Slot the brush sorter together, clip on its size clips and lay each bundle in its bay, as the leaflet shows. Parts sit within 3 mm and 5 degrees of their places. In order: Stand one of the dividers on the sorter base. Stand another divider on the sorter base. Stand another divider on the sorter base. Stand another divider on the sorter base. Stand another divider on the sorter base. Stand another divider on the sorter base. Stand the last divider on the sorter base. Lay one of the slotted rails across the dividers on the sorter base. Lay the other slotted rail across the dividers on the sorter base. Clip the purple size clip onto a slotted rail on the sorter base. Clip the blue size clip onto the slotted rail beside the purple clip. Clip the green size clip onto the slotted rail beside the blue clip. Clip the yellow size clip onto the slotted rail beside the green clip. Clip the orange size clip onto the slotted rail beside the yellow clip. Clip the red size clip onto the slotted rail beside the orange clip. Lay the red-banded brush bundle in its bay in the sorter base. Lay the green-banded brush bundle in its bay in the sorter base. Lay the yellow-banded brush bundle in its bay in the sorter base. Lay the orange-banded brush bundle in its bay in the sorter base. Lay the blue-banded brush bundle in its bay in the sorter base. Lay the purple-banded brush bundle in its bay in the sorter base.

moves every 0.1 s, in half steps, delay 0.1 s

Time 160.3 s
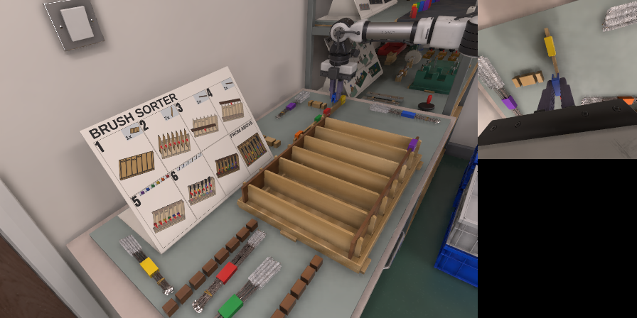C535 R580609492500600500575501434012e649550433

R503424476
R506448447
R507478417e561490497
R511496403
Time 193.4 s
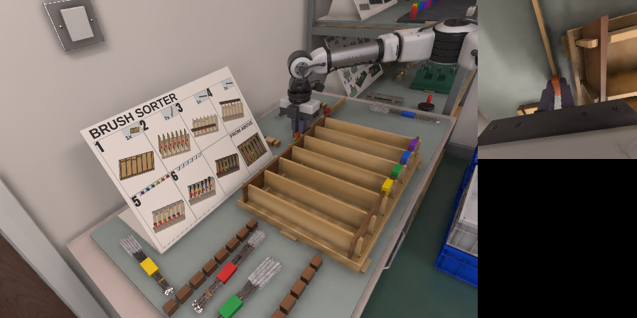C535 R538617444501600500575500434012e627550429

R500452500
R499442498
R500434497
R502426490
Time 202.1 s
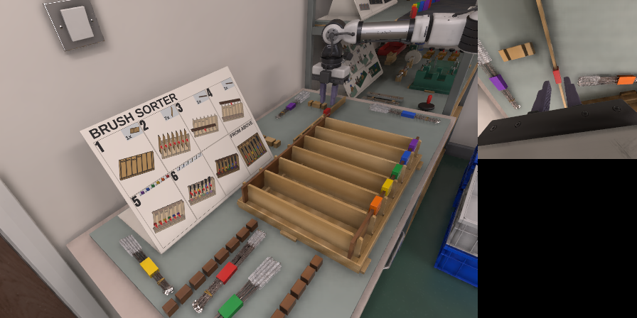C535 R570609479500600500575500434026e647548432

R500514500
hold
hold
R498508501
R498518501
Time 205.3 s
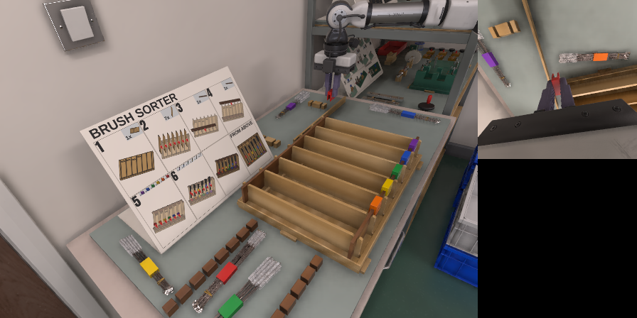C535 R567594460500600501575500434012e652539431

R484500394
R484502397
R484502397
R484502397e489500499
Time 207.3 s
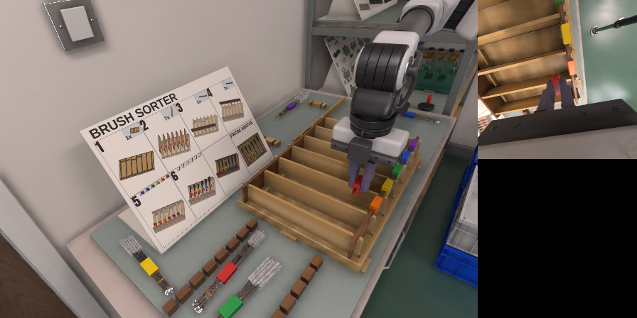C535 R550594349500600500575500434012e609527416

R492506436
R492514454
R493522471
R498524486
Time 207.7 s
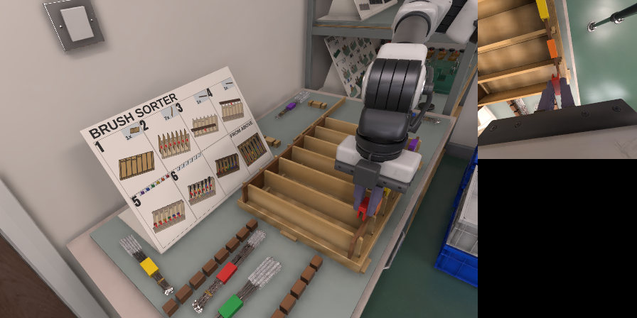C535 R548597338500600500575500434012e601528411

R500520494
R500512500
hold
hold
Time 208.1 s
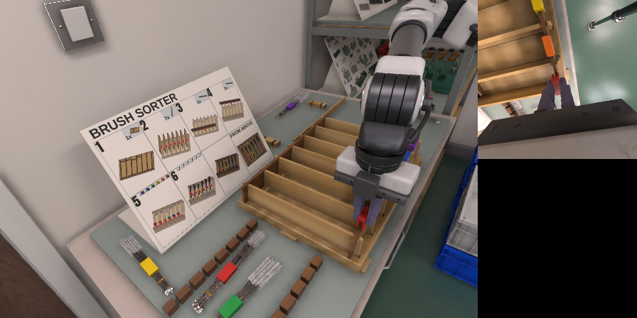C535 R548600338500600500575500434012e600529411

hold
R501500502501500502500
R501502502
R501504502
R501506502
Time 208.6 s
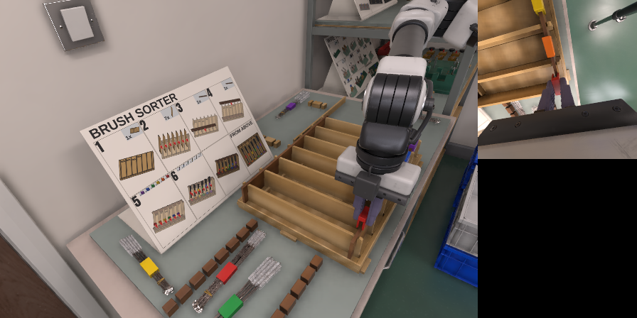C535 R549600338500600500575501434012e600529411

R500508500
R500508500
R502510499
R502512499
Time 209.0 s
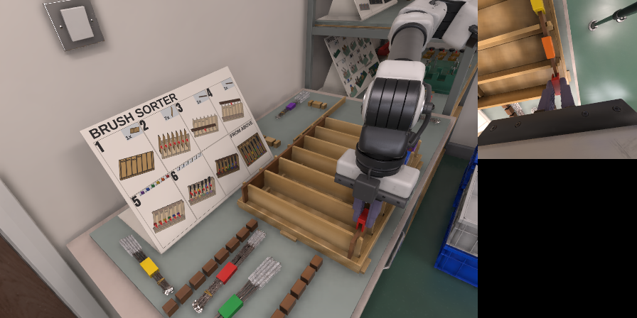C535 R549602338500600501575501434012e600530411

R500514500
R500514500
R500512500
R500510500
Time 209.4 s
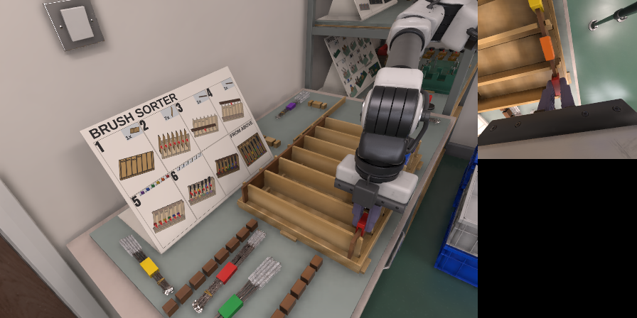C535 R549605338500600500575500434012e600531411

R500508500
R500506500
R500506500
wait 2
R500506500502500499515
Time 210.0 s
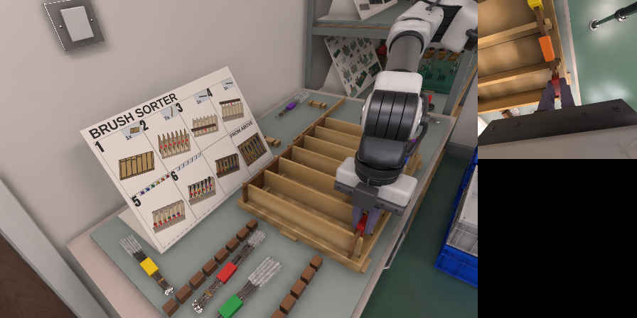C535 R549606338499600500575501434012e599531411

R500506500502500499514
hold
hold
hold
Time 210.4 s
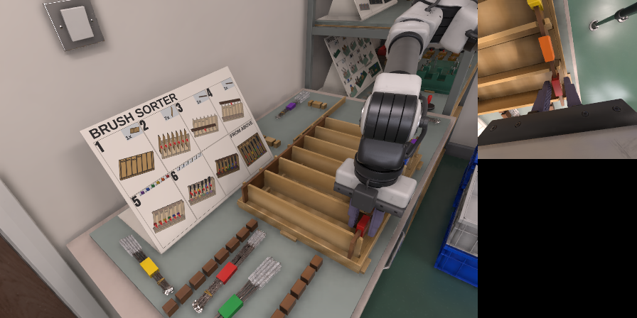C535 R549607338500600501575501434027e599531411

R500498500
R500488500
R500472500
R495454504
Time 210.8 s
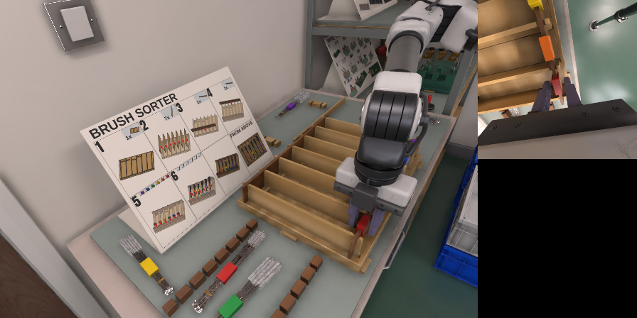C535 R549604338500600501575501434026e599530411

R489442509
R474448525
R454468548500498500500
R442486561500496500500
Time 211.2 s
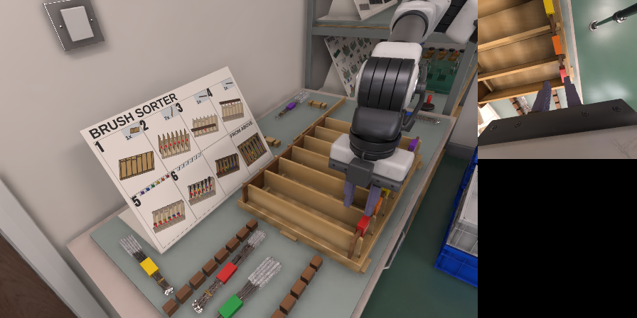C535 R545594342500600501575501434026e601527411

R441498563
R447500557500498500500
R454500548500496500500
R464500537
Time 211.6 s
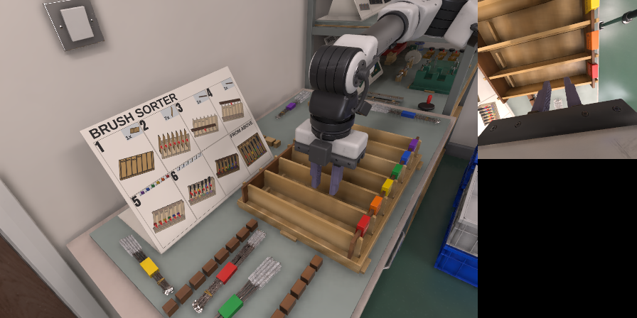C535 R533593355500600500577500436026e602529412

R473500529
R482500519
hold
hold
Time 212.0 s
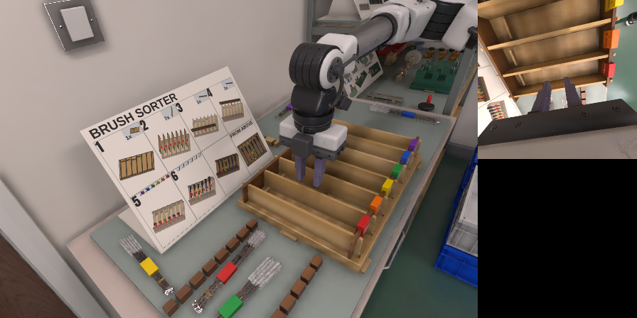C535 R528593360500600501577500437026e601531412

hold
hold
hold
B501503500
B503509500
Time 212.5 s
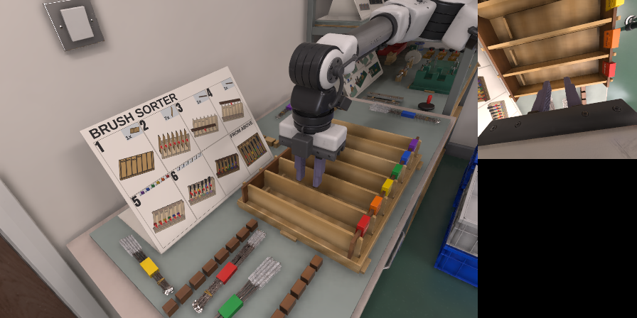C535 R528593360500600501577500437026e601531412

B504516500
B505522500
B506528500
R500500500 B508533500
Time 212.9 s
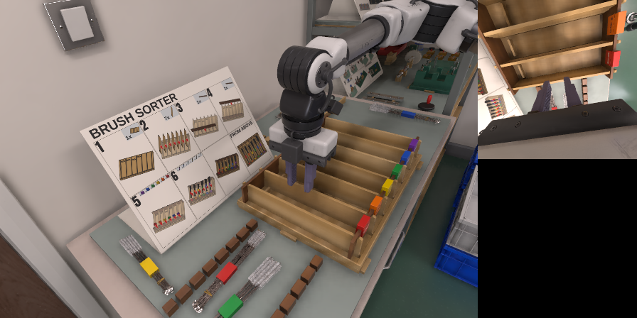C535 R522593355500600501577500437026e596531409

B508536500
B509539500
B509541501
B510542501
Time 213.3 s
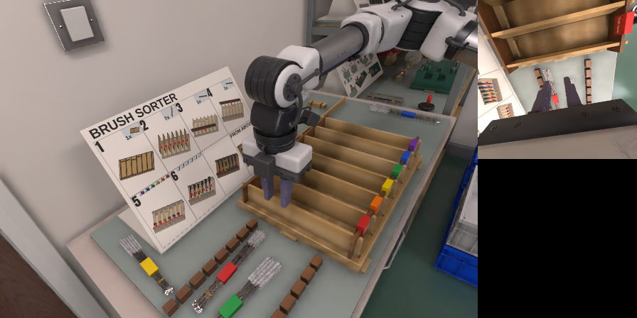C535 R508593346500600501577500437026e583531400

B510541500
B509540500
B508538500
B508534500
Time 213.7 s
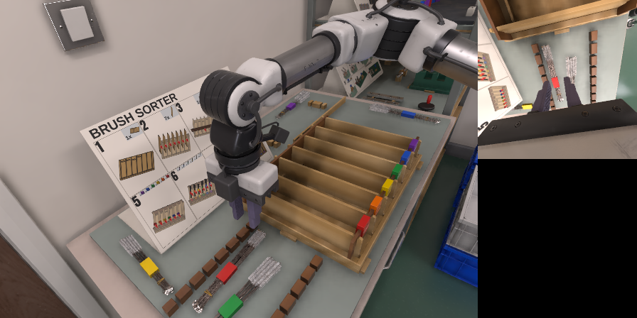C535 R494593335500600501577500437026e569531389

B507530500
B506525500
B504519500
B503512500
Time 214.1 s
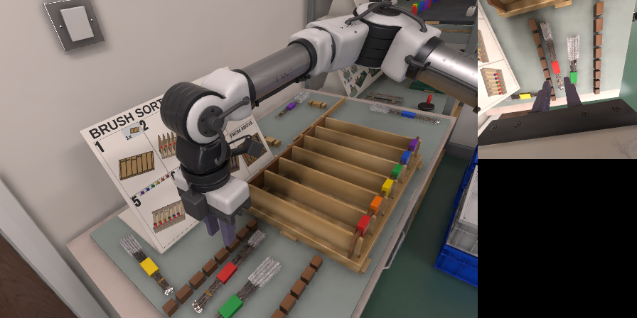C535 R483593328500600501577500437026e557531381

B501506500
hold
hold
hold
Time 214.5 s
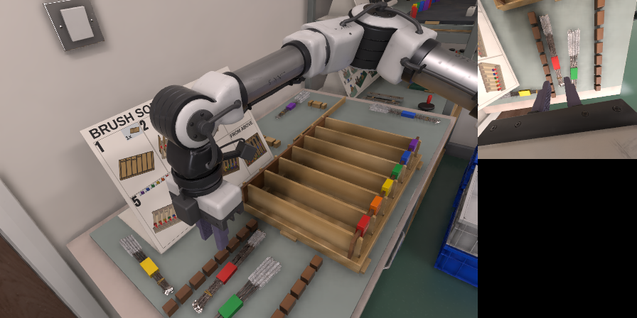C535 R482593326500600501577500437026e555531379

hold
R501514507
R502530511
R503544513
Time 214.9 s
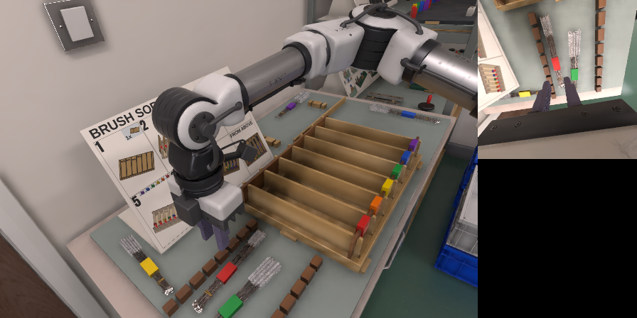C535 R482595327500600501577500437026e555531379

R502552511
R502556509
R501554504
R500546500
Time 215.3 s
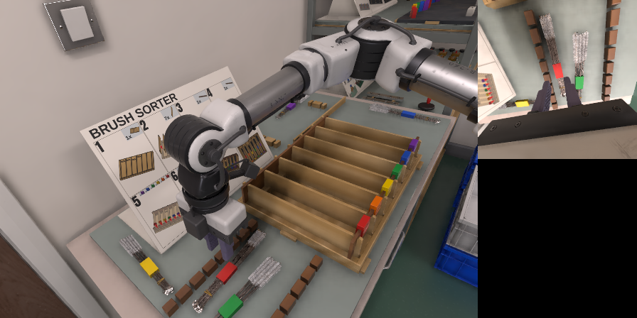C535 R482606329500600501577500437026e555536381

R500538500
R500528500
R500520500
R500510500
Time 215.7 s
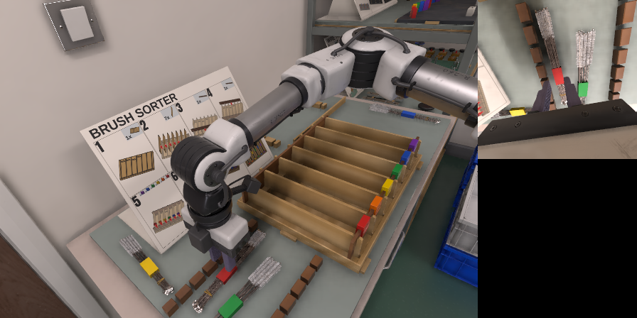C535 R482614329500600501577500437026e554540381

hold
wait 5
R502500499
hold
hold
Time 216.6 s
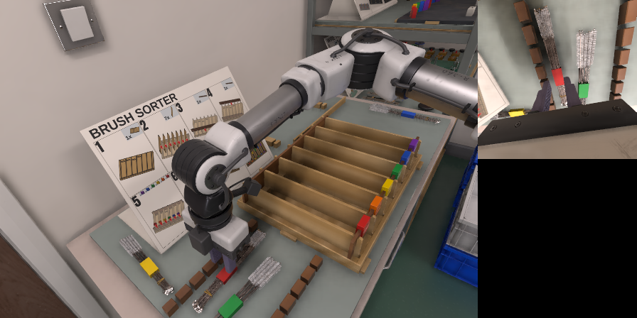C535 R482614329500600501577500437026e554541381

hold
R500506500
R500514500
R502520499
R502520499
